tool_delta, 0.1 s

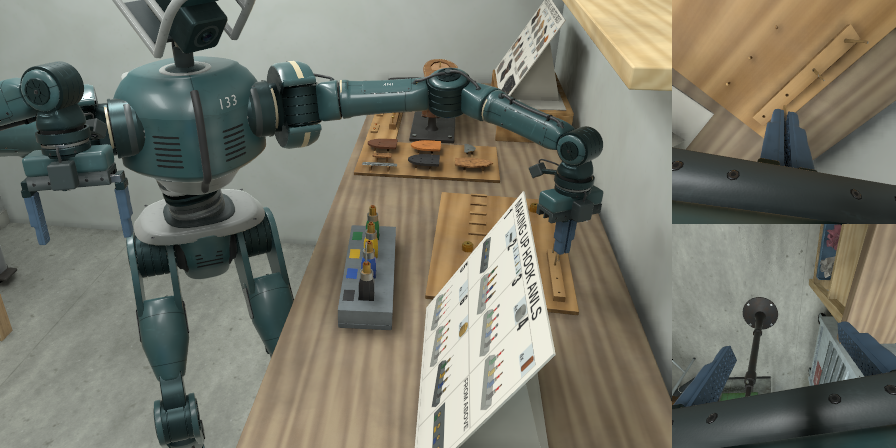R -373 450 803, 5 99 -13, 100 -4 9, 110. L 428 646 1060, 0 100 0, 94 0 34, 3. Base. Camera 1565, -1 48 87, 100 2 0

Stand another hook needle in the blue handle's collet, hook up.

R500500500 L508474481500501505497 B500500500
